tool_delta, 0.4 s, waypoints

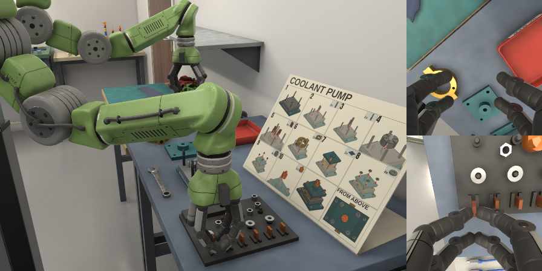R 19 430 528, 2 100 -6, 94 0 33, 0, tips 18 -7 147, 18 9 147, -18 6 146, -18 -6 146. L -59 311 1188, 0 100 0, 95 0 -32, 55, tips 19 35 146, 18 -36 146, -18 -35 147, -18 35 146. Base. Camera 481, 0 38 93, 100 1 0

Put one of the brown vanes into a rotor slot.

R552514474496498456499t500508496i500490496m500492496r500508496 L500500500500500500499t500500500i500499500m500500500r500500500 B500500500
